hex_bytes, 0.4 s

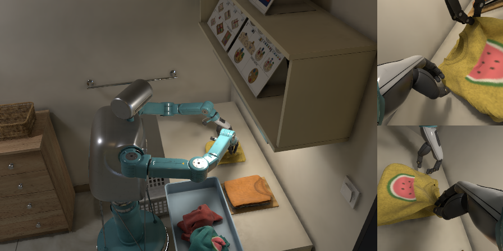R 204 1292 1470, 0 100 1, 52 0 85, 0, tips 16 42 123, 22 57 125, 4 55 125. L 177 1331 1653, 2 100 0, -98 2 21, 26, tips 15 -26 124, 21 -67 125, 4 -67 125. Base. Camera 1378, -2 60 80, 100 3 0

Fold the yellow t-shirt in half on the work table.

800800800800800800FFF8008008008008008008008008008018048C27C77F36AC90B7FF85B8008007B58008007B4800800800800
